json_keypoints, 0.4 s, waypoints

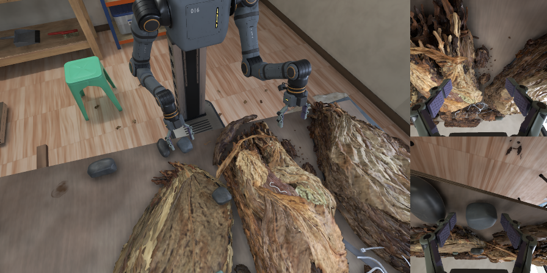R 430 -227 22, 49 10 -87, -19 98 0, 92. L 591 216 161, 37 0 -93, 0 100 0, 106. Camera 955 -349 896, -50 22 -84, 39 92 2
{"right": {"points": [371.6, -238.4, 126.1, 440.6, -281.6, 21.6, 419.1, -171.8, 22.0]}, "left": {"points": [546.8, 216.2, 273.0, 590.8, 279.4, 161.5, 590.9, 153.4, 161.3]}}

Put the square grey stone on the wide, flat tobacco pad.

{"right": {"points": [371.8, -238.2, 125.3, 437.0, -261.9, 21.0, 423.2, -191.3, 21.2]}, "left": {"points": [546.7, 216.3, 272.8, 590.8, 279.5, 161.3, 590.8, 153.5, 161.1]}}
